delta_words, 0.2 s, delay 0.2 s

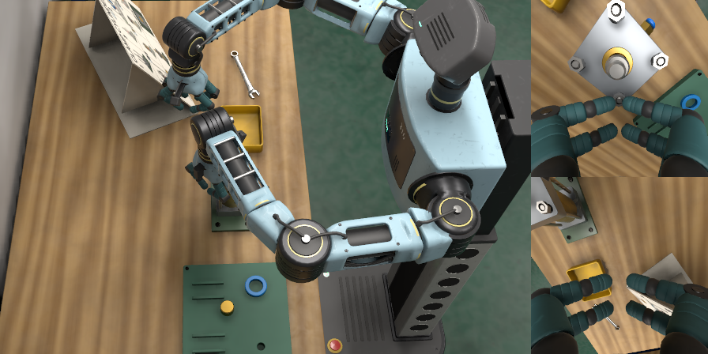R -113 1250 985, 0 100 0, -97 0 24, 14, tips 18 -15 109, 19 15 109, -19 15 109, -19 -15 109. L -51 1298 801, 0 100 0, 72 0 -70, 6, tips 19 10 110, 19 -12 110, -19 -10 109, -19 10 109. Base. Camera 1447, 4 84 54, 100 -5 0

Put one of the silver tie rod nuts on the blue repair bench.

R right 0 open 1t500500500i500500500m500500500r500500500 L down 1 tipaway 0 close 6t500497497i500505497m500505497r500495497 B500500500
